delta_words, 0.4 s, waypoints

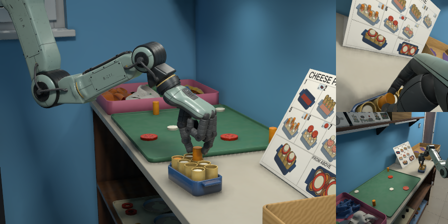R 68 405 1332, 0 100 0, 92 0 -40, 9, tips 20 35 148, 21 74 150, 8 53 76, -13 51 67. Base. Camera 501, 0 23 97, 100 2 0

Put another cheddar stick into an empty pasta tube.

R down 9 tipaway 0 close 9t501510497i502490497m500500500r500500501 B500500500
